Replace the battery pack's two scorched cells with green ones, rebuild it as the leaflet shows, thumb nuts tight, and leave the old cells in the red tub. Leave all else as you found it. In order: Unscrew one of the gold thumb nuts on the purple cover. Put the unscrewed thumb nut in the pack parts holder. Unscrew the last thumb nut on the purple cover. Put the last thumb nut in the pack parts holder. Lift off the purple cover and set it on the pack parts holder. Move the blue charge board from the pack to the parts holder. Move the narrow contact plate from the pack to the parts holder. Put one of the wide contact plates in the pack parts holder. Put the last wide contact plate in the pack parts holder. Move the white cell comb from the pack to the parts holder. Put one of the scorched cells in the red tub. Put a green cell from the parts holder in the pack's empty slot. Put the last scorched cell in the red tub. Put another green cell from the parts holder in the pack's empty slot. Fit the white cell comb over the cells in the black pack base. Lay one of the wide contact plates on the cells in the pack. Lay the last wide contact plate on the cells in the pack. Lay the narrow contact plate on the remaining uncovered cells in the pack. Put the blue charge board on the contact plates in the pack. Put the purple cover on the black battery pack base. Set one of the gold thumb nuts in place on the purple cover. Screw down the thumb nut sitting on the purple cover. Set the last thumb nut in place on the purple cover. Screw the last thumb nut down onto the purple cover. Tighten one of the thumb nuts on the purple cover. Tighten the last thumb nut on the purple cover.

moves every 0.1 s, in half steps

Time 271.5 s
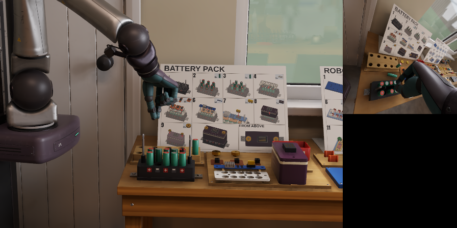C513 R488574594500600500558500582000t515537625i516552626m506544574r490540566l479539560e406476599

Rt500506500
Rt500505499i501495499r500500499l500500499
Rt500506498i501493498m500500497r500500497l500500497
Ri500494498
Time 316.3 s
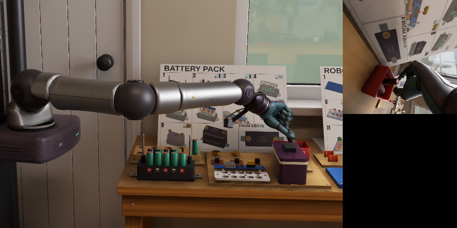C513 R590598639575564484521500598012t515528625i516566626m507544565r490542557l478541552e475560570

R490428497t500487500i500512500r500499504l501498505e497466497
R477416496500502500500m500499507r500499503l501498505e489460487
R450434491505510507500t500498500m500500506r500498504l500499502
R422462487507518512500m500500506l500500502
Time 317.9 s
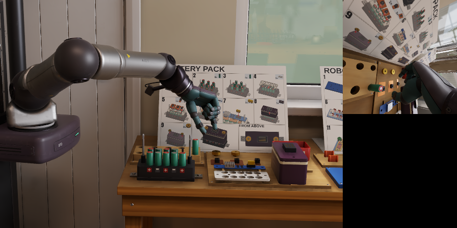C513 R524592627537589473563498578028t515517625i515577625m507543574r490540566l478540559e444533544

R429506488505514513500
R450504493504510509500
R473502495
hold
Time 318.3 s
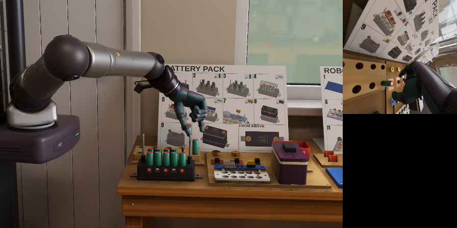C513 R516593626531591473567500574028t515517625i515577625m507543574r490540566l478540559e439531542

hold
hold
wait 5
R499516503t500506500i499495500
R499534503
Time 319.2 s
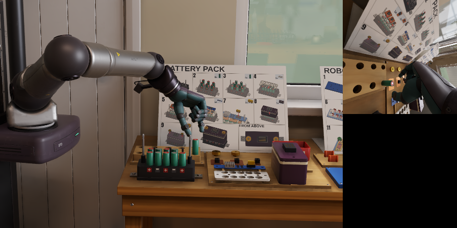C513 R515594626531591472567500574026t515518625i515576626m507543574r490540566l478540559e439531542

R499544503t500505500i500495500
R498538501t500505500i500494500e512524498
R498522501500500500500t500505500i500494500e507518495
R496510500t500505500i500494500
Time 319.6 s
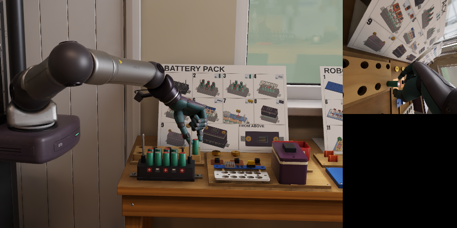C513 R516600626531591473567500574016t515525625i515568626m507543574r490540566l478540559e441535542

Rt500505500i500494500
Rt500505500i501494500
Rt500505500i501494500
Rt500505500i501494500
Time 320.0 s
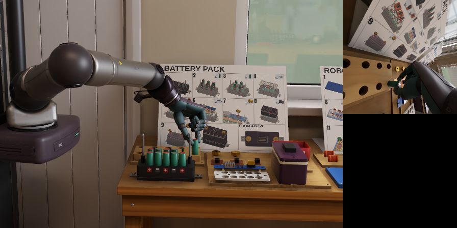C513 R515601626530591473567500574007t515531625i516562626m507543574r490540566l478540559e441535542

Rt500503499i500497499
Rt501507497i501493497m500500499r500500499l501500499
Rt501512496i502488496m500500497r500500497l501500497
Rt501514496i502487496
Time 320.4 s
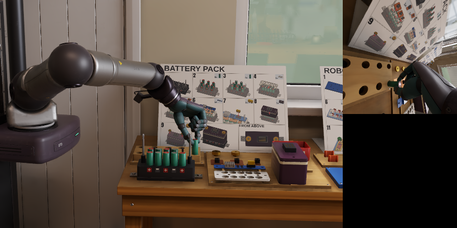C513 R515601626530591473567500574005t515532624i516560625m507544573r490540565l479540558e441535542

Rm500500497r500500497l501500498
R498496501m500500497r500500497l500500498
R500478500m500500497l500500498
R500458500m500500497r500500497l500500498
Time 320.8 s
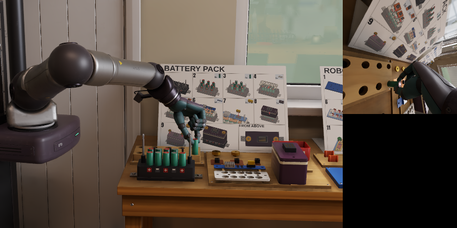C513 R515600626530591473567500574005t515532624i516560626m507544569r491540561l479540555e441535542

R499438498
R496428495i502487495m500500497r499501497l500501498e477468500
R492426484e468476495
R486430469m500500497l500501498
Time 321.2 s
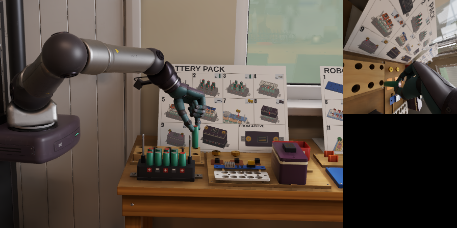C513 R515589625531591473567500574005t515532624i516560625m507544566r490541558l479541553e437529542

R475436441m500500497r500501498
R467442418e407504463
R461446403m500501499r500501499l500501499e394518457
R460452400e395528460
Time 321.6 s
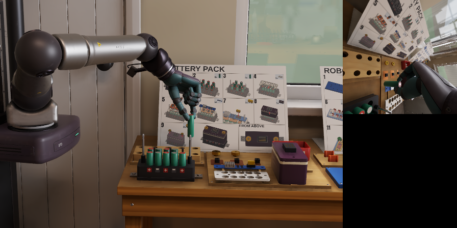C513 R510578613531591473567500574005t515532624i516560625m507544563r490542556l478541551e422529536

R467480412e413534467
R474512431e433538474
R483538460e464534484
R491542482
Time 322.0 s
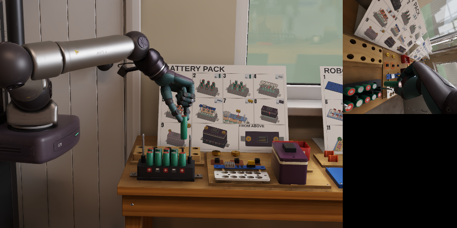C513 R506578600531591473567500574005t515532624i516560625m507545563r490542556l478542551e409535531

R497530497
hold
hold
hold
hold
